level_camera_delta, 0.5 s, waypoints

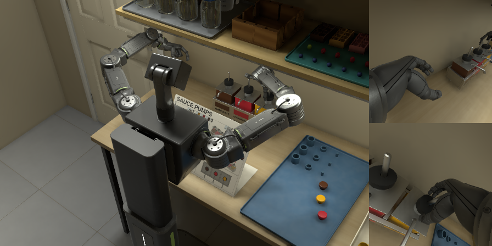R 319 1193 1521, 0 100 0, 67 0 74, 54, tips 12 6 105, 20 72 106, 5 72 105, -9 34 52, -18 33 47. L -82 1148 1778, 39 76 -51, -80 0 -60, 49, tips 13 -8 104, 20 -70 106, 5 -70 106, -8 -34 55, -18 -33 50. Base. Camera 1391, -4 66 75, 100 6 0

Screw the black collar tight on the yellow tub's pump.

R502500499500403500499t501501500i500500500m500500500r500500503l500500502 L500500500500500500499t500501500i500500500m500500500l500500500 B500500500
